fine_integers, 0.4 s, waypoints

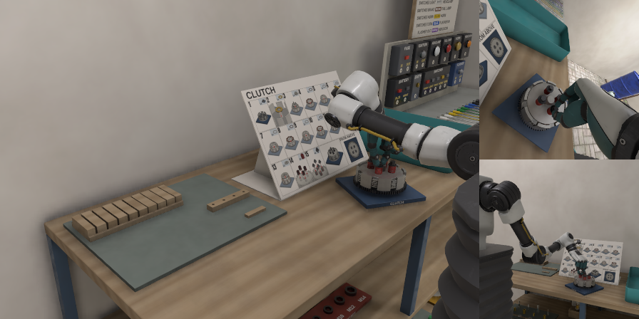R 488 -363 100, 0 0 -100, -34 -94 0, 1, tips 14 36 124, 16 58 125, 6 45 63, -10 42 56, -22 42 51. Base. Camera -14 593 512, 68 -63 -37, -68 -73 -1
48769,-36269,9969,30926,-5348,24,111,1431,3551,12422,1582,5789,12522,644,4535,6250,-1041,4231,5595,-2196,4185,5056,0,0,0

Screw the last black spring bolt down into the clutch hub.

48816,-36348,10261,30880,5804,62,1046,1423,2842,12420,1485,6397,12510,644,4484,6548,-1041,4231,5794,-2196,4085,5306,4,9,-1
